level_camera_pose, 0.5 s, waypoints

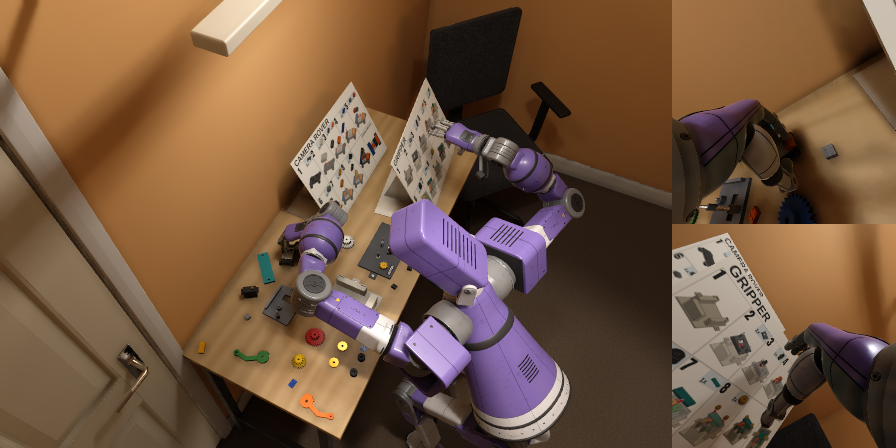R 327 1255 1208, -20 77 61, -79 -49 37, 96, tips 15 -12 123, 21 106 124, 4 106 125, -13 107 122. L -155 1459 944, -12 99 -12, 98 9 -16, 37, tips 16 -20 107, 22 -72 124, 4 -71 125, -10 -40 66. Base. Camera 1495, -1 82 58, 100 2 0
R582814552480577561421451537096t500500500i500500500m500500500r500500500 L461865486488599488598509484037t500500500i500500500m500500500r500500500 B500500500

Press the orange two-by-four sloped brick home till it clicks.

R581814552481577561421451537096 L461868485492599486598506483035i498505502m501497501r500499499
